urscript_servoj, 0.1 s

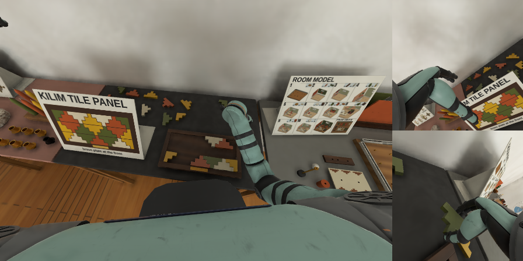R joints 17 6 -12 104 24 -141 129, 432 -265 66, 0 -1 -100, 33 -95 1, 47, tips 13 10 105, 18 69 105, 3 70 105. L joints 17 127 11 107 139 -79 49, 401 367 514, 0 0 -100, -100 0 0, 81, tips 13 10 103, 18 -89 104, 3 -90 105. Torso joints 316. Base. Head -5 56. Camera 91 -5 630, 51 -5 -86, -8 -100 1
servoj([0.2891, 0.1075, -0.2009, 1.8137, 0.4213, -2.4578, 2.2494]) # right
rq_move(107) # right
set_thumb([0.013, 0.010, 0.105]) # right
set_index([0.018, 0.069, 0.105]) # right
set_middle([0.003, 0.070, 0.105]) # right
servoj([0.2906, 2.2092, 0.1875, 1.8646, 2.4192, -1.3708, 0.8627]) # left
rq_move(0) # left
set_thumb([0.013, 0.010, 0.103]) # left
set_index([0.018, -0.089, 0.104]) # left
set_middle([0.003, -0.090, 0.105]) # left
set_torso([0.316])
set_base([0.000, 0.000, 0.0000])
set_head([-0.0833, 0.9755])

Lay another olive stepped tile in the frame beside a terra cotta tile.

servoj([0.2064, 0.0982, -0.3715, 1.9407, 0.4231, -2.4577, 2.1914]) # right
rq_move(153) # right
set_thumb([0.015, 0.043, 0.095]) # right
set_index([0.017, 0.047, 0.101]) # right
set_middle([0.004, 0.057, 0.103]) # right
servoj([0.2878, 2.2094, 0.1883, 1.8652, 2.4173, -1.3678, 0.8622]) # left
set_base([0.000, 0.000, -0.0001])
